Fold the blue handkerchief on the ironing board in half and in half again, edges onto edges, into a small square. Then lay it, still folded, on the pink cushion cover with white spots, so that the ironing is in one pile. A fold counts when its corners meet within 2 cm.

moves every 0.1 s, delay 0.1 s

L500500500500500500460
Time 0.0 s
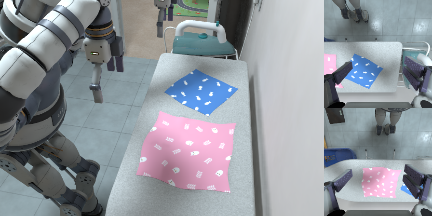C542 R462613396500600500517500599120e425584347 L497623492500600500517500599120e441582457

R501500492 L508503492500504500460
R502500480 L520508481500509500460
R502500470 L529514472500513500500
R502500468 L532517469500514500500
R502500468 L532520469499514499460
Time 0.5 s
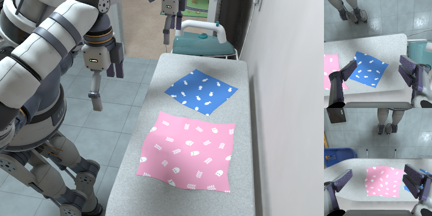C542 R463613386500600501517499599120e422586341 L507628483499600501532500595083e447585457

R503500469e495509484 L532522470499514499477
R503500468 L532525470499514499500
R503500468e491505488 L531527470499514499500
R502500468e487501490 L529529472499513499500
R502500469e487499492 L526530475499512499500
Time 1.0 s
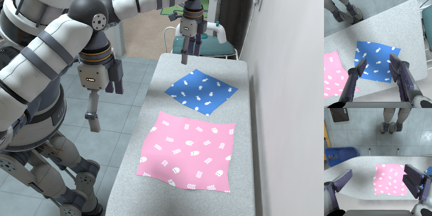C542 R465614370500600501517499599120e418589334 L522641468499600500554500584060e457595459

R502499469e487499493 L524530477499511498500
R503501469e489500494 L521530480499509499500
R503501477 L515522486500507499500
L508511493
R500500498
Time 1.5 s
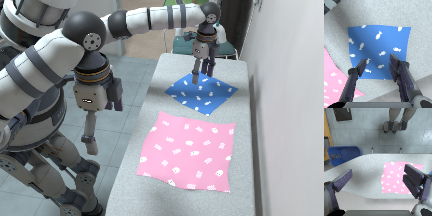C542 R467614357500600501517499599120e414589331 L531653460499600501565500576060e465604460

hold
hold
hold
hold
L501505500
L502514498
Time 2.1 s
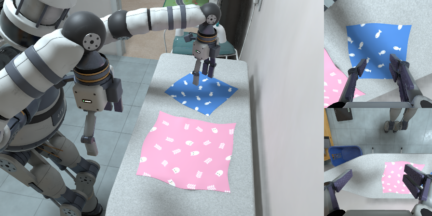C542 R466614357500600500517500599120e414589331 L532653460500600500565500576060e465604460

L503521497
L502522496
L502519498
L501516499
L500511500
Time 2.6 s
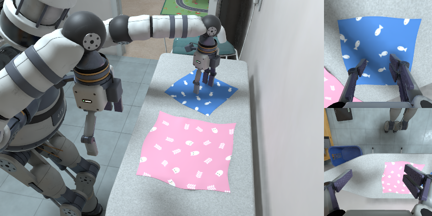C542 R466614357500600500517500599120e414589331 L533663459500600500565500576060e465608458

L500506500
L500503500
L500503500
L500503500
L500504500499500500500
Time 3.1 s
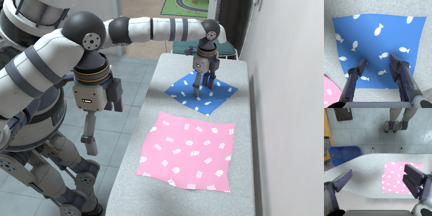C542 R466614357500600500517500599120e414589331 L533665459500600500565500576060e465608457

hold
hold
hold
L500504503500496501500
L499503508500490501500
L498503512500486501500
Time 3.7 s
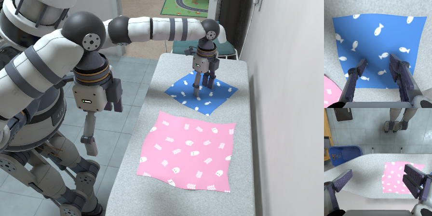C542 R466614357500600500517500599120e414589331 L532665459500600500563500578060e465607457

L497503515500485501500
L497503515501484501500
L497503515501484501500
L497503515500484500500
L497503515500485500500
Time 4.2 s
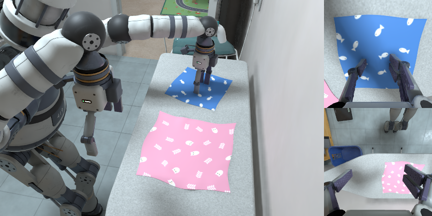C542 R466614357500600500517500599120e414589331 L531665466500600500538500592060e464605458

L498503512500488501500
L499503507
hold
hold
L499503502501499500490
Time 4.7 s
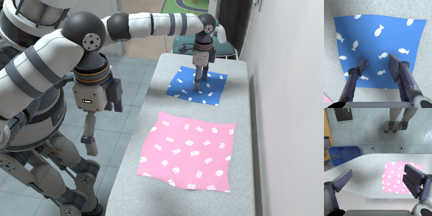C542 R466614357500600500517500599120e414589331 L531665469500600499529501596060e464605458

L499503502501499500490
L499503502500500501490
L500504502500500501500
L500504502500500501490
L499504500500500501490
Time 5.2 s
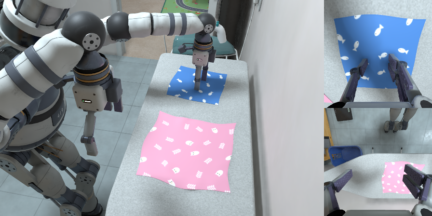C542 R466614357500600500517500599120e414589331 L531665469500600500528500596052e464605458

L499504500500500501490
L499504500500500501490
hold
L500504500500500500490
L500504500500500500490
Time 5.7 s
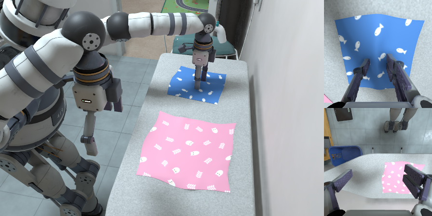C542 R466614357500600500517500599120e414589331 L530665469500600500529500596041e464605458

L500504500500500501490
L500504500500499501490
L500504501500499501490
L500503500500500500490
L500503500500500500490
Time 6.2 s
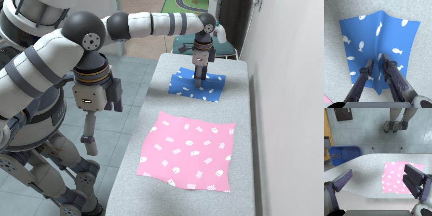C542 R466614357500600500517500599120e414589331 L530665469500600500528500596018e464605458

L500503500500500500491
L500504500500500501493
L500503500
L500503500500500500495
hold
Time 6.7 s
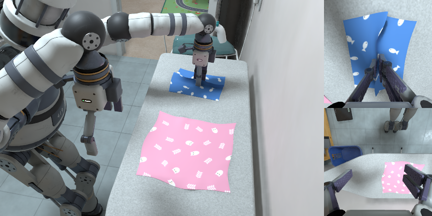C542 R466614357500600500517500599120e414589331 L530665469500600500528500596002e464605458

hold
L500504500
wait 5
L499503500
hold
L499504500
L499504500500500501500
hold
hold
L500500500
Le502493510
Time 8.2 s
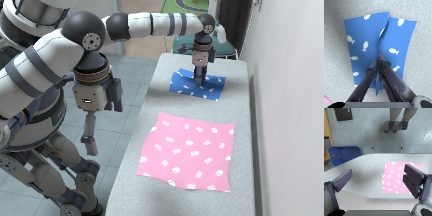C542 R466614357500600500517500599120e414589331 L530665469500600500528500596002e464605458

Le500486517
Le500484521
L500501500e500485523
Le501488524
Le502491525
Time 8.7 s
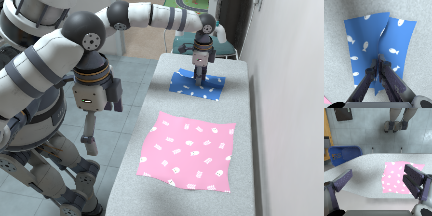C542 R466614357500600500517500599120e414589331 L530665469500600500528500596002e464598468

Le503494525
Le504496526
Le504498526
Le505501526
Le505503526
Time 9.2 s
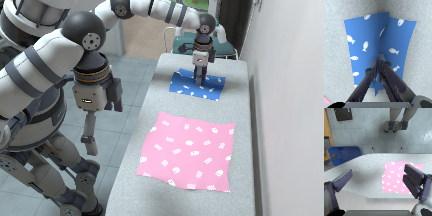C542 R466614357500600500517500599120e414589331 L530665469500600500528500596002e465596481

Le507506525
Le506508525
Le507511524
Le507513522
Le507515521
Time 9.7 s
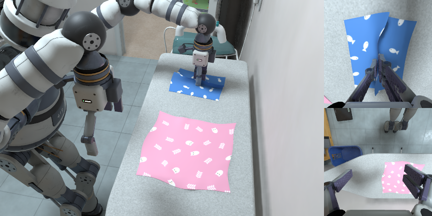C542 R466614357500600500517500599120e414589331 L530665469500600500528500596002e468600493

L500501500e508517519
Le508519517
L500500500e507518514
L500487502e504510507
L501470505e500498498
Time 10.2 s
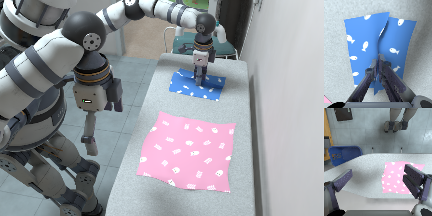C542 R466614357500600500517500599120e413589331 L530663470500600500528500596002e471608501

R500501500 L500460504
L499458499500500501500
L495470484
L490484467
L486501456503501499500
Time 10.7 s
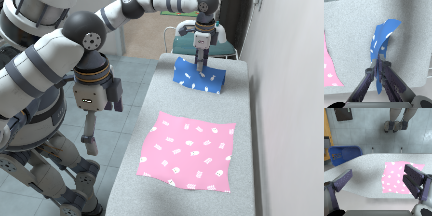C542 R466614357500600500517500599120e414589331 L529647465499600500528500596002e469603493

L485514453505501498500
L486523456509500497500
L488527462513500496500e501505467
L490525469519500494500e499508459
L493519477524500492500
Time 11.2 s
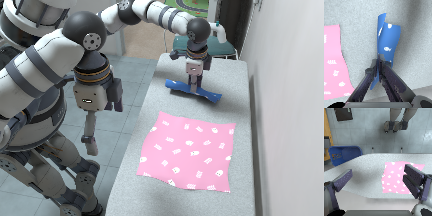C542 R466614357500600500517500599120e414589331 L523657444505598520528479594002e469604477

L495512484527500491500
L496509488528500491500
L497507491529500491500
L498505493528501491500
L499502495519501493500
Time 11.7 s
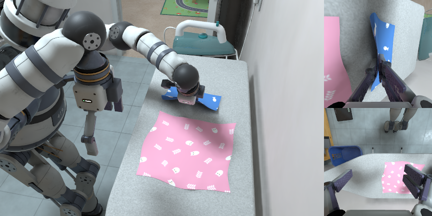C542 R466614357500600500517500599120e414589331 L521662438517576563521435573002e464614451

L500501498509500497500
L500500501502500499500
hold
hold
hold
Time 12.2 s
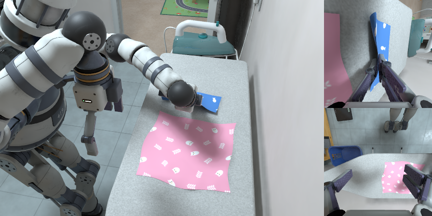C542 R466614357500600500517500599120e414589331 L521662438520570569520429567002e463617447

Le503505502
Le505507503
Le507509505
Le507509506
Re500500499 L501499500501500500500e510513508
L502494503503500499500
L503489507505499498500
L502488507507500498500
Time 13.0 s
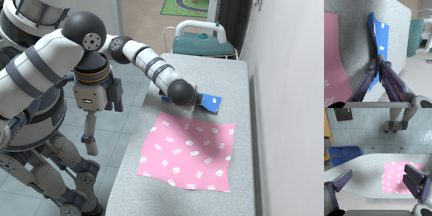C542 R467614357500600500517500599120e414589331 L521660439520568571519427565002e465620449

L502488506507500498500
L502490506507500498500
L502492505507500498500
hold
hold
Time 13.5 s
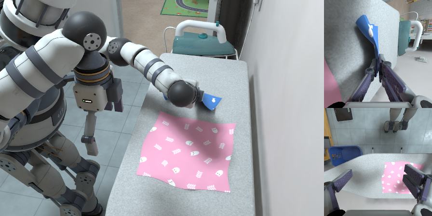C542 R466614357500600500517500599120e414589331 L522656441522559577517420557002e464621447

hold
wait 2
L500499500500500500520
hold
L500496501
L501494503
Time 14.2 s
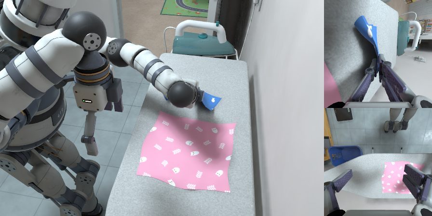C542 R466614357500600500517500599120e414589331 L522655441522559577517419557010e464621447

L501492504
L501493503
L501495502
hold
hold
